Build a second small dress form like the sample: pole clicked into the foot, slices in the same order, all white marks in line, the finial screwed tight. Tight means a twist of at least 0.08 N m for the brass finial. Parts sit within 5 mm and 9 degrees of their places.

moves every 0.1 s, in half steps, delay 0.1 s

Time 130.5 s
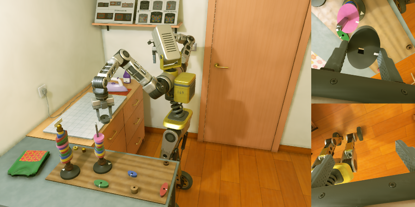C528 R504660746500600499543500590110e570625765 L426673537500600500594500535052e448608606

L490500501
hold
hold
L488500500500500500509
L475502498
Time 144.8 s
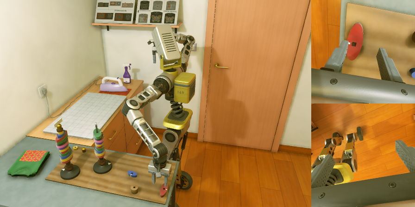C528 R504660746500600499543500590110e570625766 L503744486499600500405499532052e464658539

L515520503
hold
hold
L500500500
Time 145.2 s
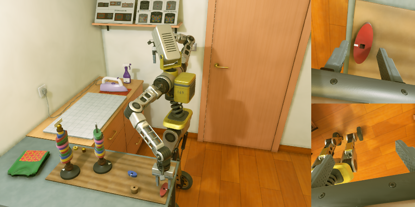C528 R504660746500600499543500590110e570625766 L506748486500600500406500533052e467661538

L501504503
L502520508
L503538514
L502544511
L501538506
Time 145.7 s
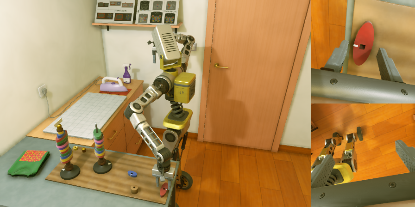C528 R504660746500600499543500590110e570625766 L506752488500600500406500533052e468661537

L500522500
hold
hold
L500500500500502500460
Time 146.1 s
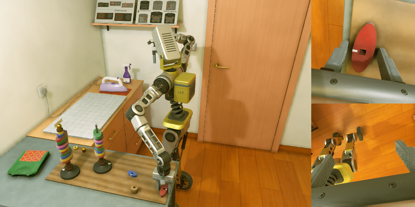C528 R504660746500600499543500590110e570625765 L506757488500600500406500533052e469663536

L500500500500502500460
L500500500500500500460
L500500500500498500490
L500500500500500500490
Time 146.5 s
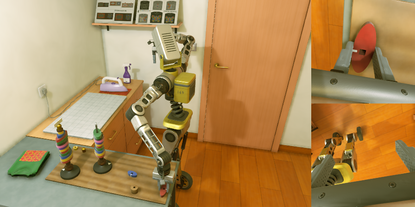C528 R504660746500600499543500590110e570625766 L506757488500600500406500533034e470663536

L500500500500500500490
hold
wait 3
L498476503
L493448507
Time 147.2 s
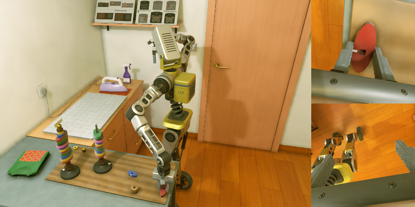C528 R504660746500600499543500590110e570625766 L506757488500600500406500533034e470663536

L483424515500496500500
L471410526501492498500
L457408536501490498500
L445412543502488501500
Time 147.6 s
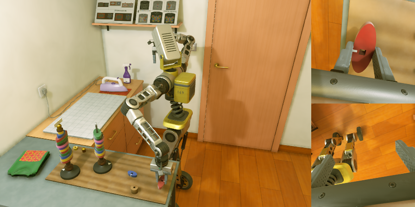C528 R504660746500600499543500590110e570625765 L502742491500600499405500530034e461655541

L438416547502486501500
L431420550502486501500
L428424551501486498500
L426428550501484498500
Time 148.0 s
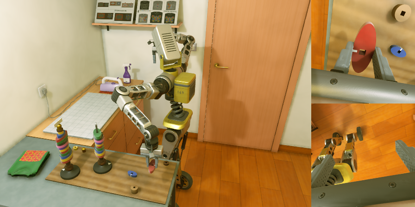C528 R504660746500600500543500590110e570625765 L489724502500600499402500521034e448643555

L424432550502484501500
L421432551502484501500
L421434551502484501500
L421434551503484499500
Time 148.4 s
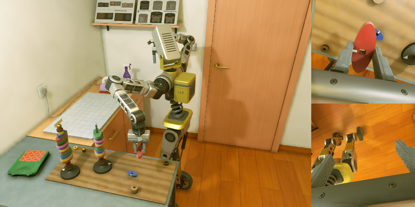C528 R504660746500600500543500590110e570625765 L473708513500600499400500509034e438635573

L421436551501484498500
L418436551500484500500
L420436553502484501500
L420438553502482501500
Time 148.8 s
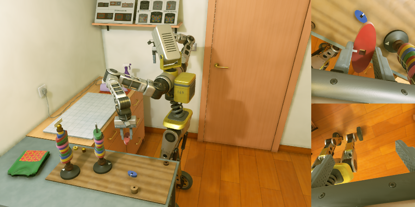C528 R504660746500600500543500590110e570625765 L455694524501600499400501497034e432632593

L420438553500482500500
L420440553500482500500
L423444552502482501500
L429452546502482501500
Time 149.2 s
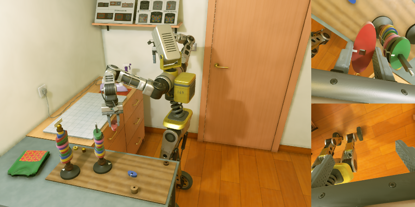C528 R504660746500600499543500590110e570625765 L438680536501600499401501483034e432631608

L441468531502482501500
L455484514500486500500
L474496502500492500500
L491500499
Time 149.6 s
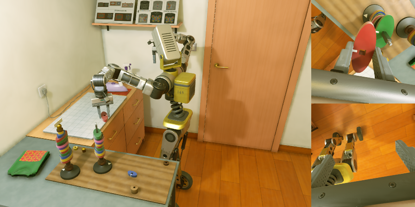C528 R504660746500600499543500590110e570625766 L425673543501600500404501471034e432632614

L500500500
hold
L498500499500500500509
L488500490
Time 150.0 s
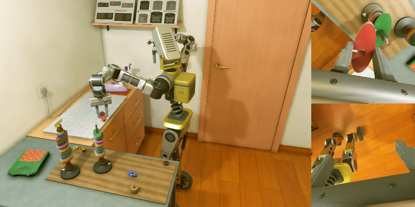C528 R504660746500600499543500590110e570625765 L424673544500600500405500470034e432632614

L474502481
L466504475499502502509
L464506474
L468506479
